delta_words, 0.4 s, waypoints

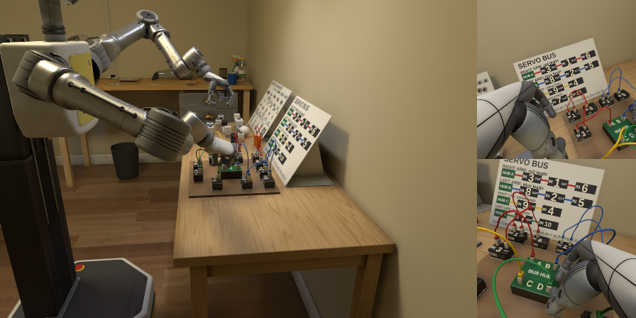R -50 460 1170, -3 91 41, 100 2 4, 3, tips 18 38 122, 18 66 123, 7 48 68, -11 47 60. L -70 281 1405, 4 94 -35, -99 0 -13, 23, tips 15 -24 122, 17 -78 124, 7 -47 80, -11 -43 71. Base. Camera 1285, 0 35 94, 100 -1 0

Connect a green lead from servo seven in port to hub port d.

R right 7 up 67 near 40 tipaway 0 open 10t498491500i499506501m499499511r500497510 L right 3 up 2 away 7 tipaway 0 open 11t498507503i499493502m500500499r500500500 B500500500
